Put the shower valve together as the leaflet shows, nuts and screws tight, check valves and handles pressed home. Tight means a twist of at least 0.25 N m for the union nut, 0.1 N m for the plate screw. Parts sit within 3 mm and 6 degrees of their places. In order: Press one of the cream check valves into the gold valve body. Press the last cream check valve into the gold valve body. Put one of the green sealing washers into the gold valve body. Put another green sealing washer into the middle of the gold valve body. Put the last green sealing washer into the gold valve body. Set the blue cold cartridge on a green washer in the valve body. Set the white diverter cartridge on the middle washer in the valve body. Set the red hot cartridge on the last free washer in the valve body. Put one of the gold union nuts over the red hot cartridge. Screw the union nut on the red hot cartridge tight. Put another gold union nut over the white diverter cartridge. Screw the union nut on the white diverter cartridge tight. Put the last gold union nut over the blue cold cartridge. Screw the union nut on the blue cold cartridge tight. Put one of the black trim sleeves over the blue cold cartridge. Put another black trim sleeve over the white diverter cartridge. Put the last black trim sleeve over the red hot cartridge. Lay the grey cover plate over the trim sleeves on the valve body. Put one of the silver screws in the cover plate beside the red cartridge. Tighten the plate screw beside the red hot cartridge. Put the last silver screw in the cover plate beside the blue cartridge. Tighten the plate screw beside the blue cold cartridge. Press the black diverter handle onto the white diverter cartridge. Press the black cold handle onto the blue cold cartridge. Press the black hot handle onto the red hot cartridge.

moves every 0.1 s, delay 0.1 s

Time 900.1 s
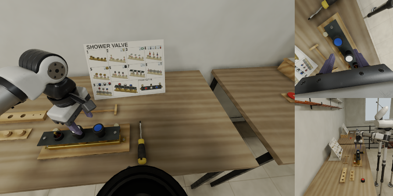C546 R446597312500600500477501403059e415548227 E494547

R446502492500500500503
R447502491
R447502491500500501500
R447503491
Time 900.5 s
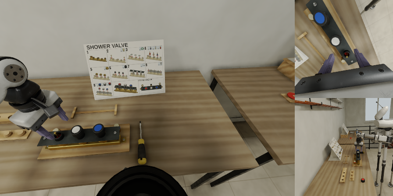C546 R424598309501600500477501403062e416553220 E494547

R447503492
R447504491
R447505490500500501505
R448510490
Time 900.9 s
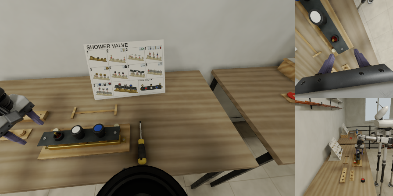C546 R400599305501600500477500403062e416557217 E494547

R449516491500500501503
R451521491
R452522491
R452522491
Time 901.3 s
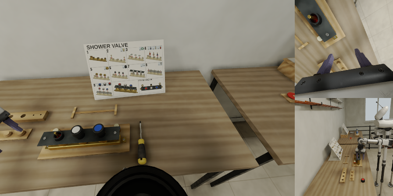C546 R380605301501600500477500403065e414562218 E494547

R452522492
R455521492
R458519493
R464516494
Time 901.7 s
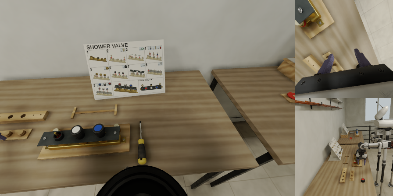C546 R361614297501600500477501403065e412566223 E494547

R469514495
R475512496
R479510496
R484507497
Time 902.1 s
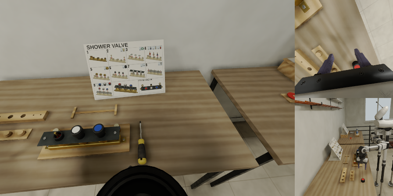C546 R351619296501600500477501403065e410569228 E494547

R490505498
R495502500
hold
hold
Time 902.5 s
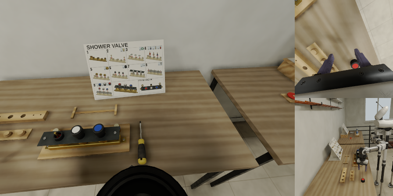C546 R346621295500600500477500403065e410570231 E494547

hold
B500502500
B500509500
B500519500
B500528500
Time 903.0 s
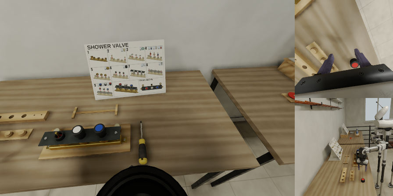C546 R345621295500600500477500403065e409570231 E494547

B500534500
B500537500
B500536500
B500533500
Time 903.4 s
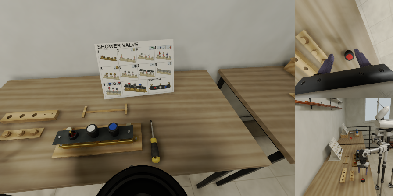C547 R340624288500600500477500403065e406573225 E494547

B500526500
B500517500
hold
hold
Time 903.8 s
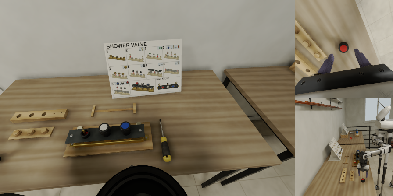C547 R344624289500600500478500402065e409573226 E494547

hold
hold
hold
hold
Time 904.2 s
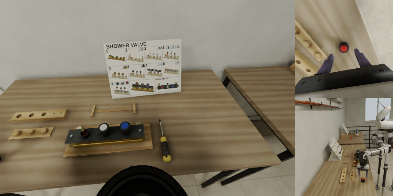C547 R344624289500600500478500402065e409573226 E494547

R500501500500500500503
R500505500
R500510500500500500495
R500516500
R500521500500500500487
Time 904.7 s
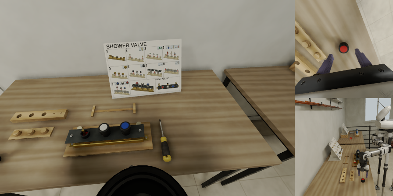C547 R344625289500600500478500402068e409574226 E494547

R500523500
R500522500500500500492
R500519500
R501515500
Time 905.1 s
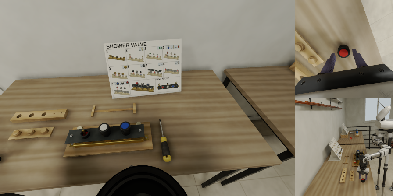C547 R344634289500600500478500402053e409578226 E494547

R500510500
R500506500
hold
hold
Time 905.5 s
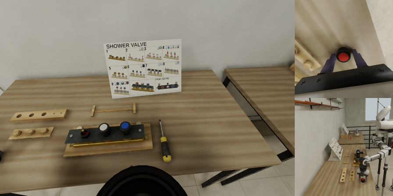C547 R344639289500600500478500402053e409580225 E494547

R500500500500500500460
R500500500500500500460
R500500500500500500460
R500500500500500500460
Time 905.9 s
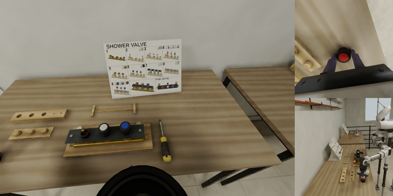C547 R344639289500600500478500402039e409580225 E494547

R500500500500500500490
R500500500500500500490
R500500500500500500490
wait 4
R500494500
R500488500
R500480500
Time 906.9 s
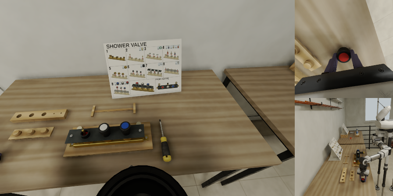C547 R344638289500600500478500402039e409580225 E494547

R502475501
R509470503
R518468505
R527466506
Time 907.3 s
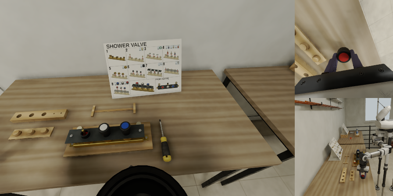C547 R346629290500600500478500402039e409575225 E494547

R535466507
R539466507
R540468507
R541471508
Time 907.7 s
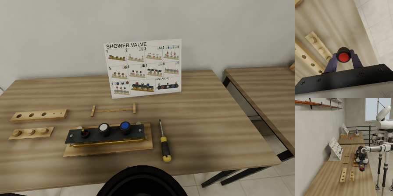C547 R360614293499600500478500402039e411568219 E494547

R545476509
R548483511
R550490511
R551494512
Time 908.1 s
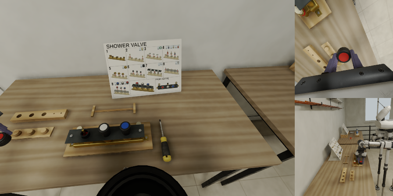C547 R378605296499600500478500402039e413563215 E494547

R551494512
R551493512
R551493511
R551494512
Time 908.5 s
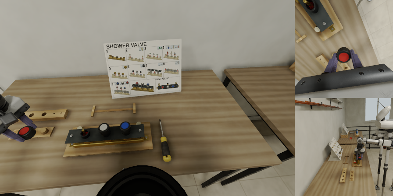C547 R399603301499600500478500402039e415560213 E494547

R550495511
R549497510
R548499508
R545500507
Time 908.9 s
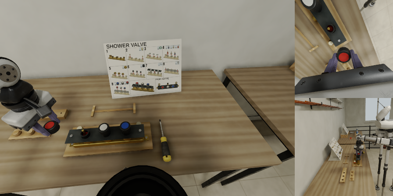C547 R419601305499600500478500402039e415557215 E494547

R540500505
R533502504
R527504503
R517508502
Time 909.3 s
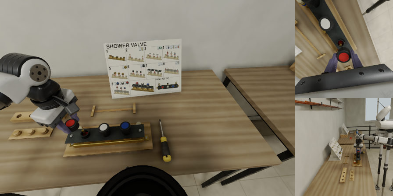C547 R433601307499600500478500402039e414555219 E494547

R508511501
R502511501
R501507501
hold
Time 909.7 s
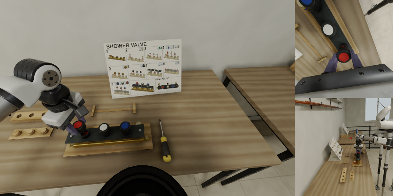C547 R437605307500600500478500402039e413556220 E494547

R500501500
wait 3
R500501500
R500502501
R500504501
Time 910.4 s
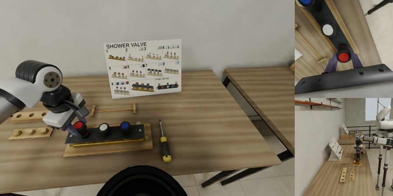C547 R437606307500600500478500402039e413556220 E494547

R500505501
R500505500
R500505500
R500505500
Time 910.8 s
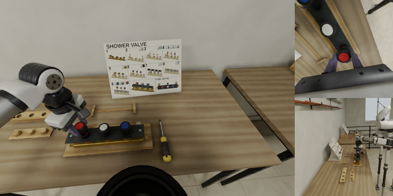C547 R437608308500600500478500402039e413557221 E494547

R500505500
R500504500
R500504500
R500505500
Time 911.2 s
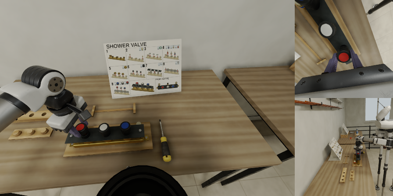C547 R437610308500600500478500402039e413558221 E494547

R500505500
R500505500
R500505500
R500505500
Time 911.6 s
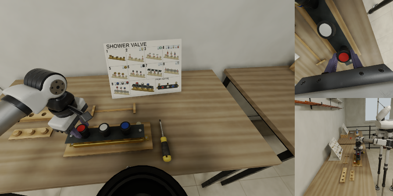C547 R437612308500600500478500402039e412559221 E494547

R500505500
R500504500
R500506500
R500507500
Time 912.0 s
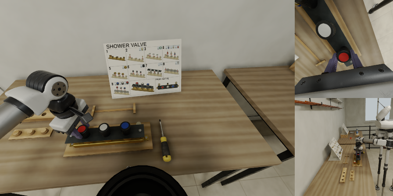C547 R437613308500600500478500402039e412559221 E494547

R500500500
hold
hold
hold
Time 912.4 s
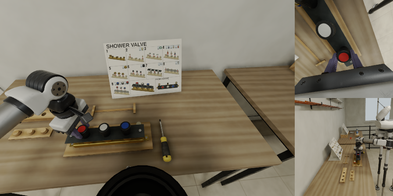C547 R438613308500600500478500402039e412559221 E494547

hold
hold
hold
R500499500
hold
R500498500
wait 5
R500500500
hold
hold
hold
R500500500500500500514
hold
hold
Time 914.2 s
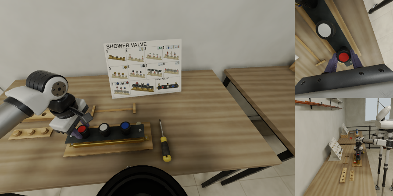C547 R438613308500600500478500402039e412559221 E494547

hold
hold
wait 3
R500494500500500500504
R500487500500500500505
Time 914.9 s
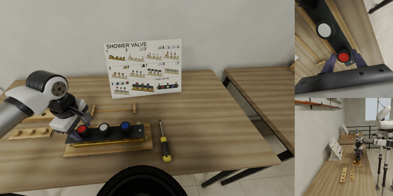C547 R438613308500600500478500402053e412559221 E494547

R499480500
R499475500500500500514
R498469500
R497464500500500500517
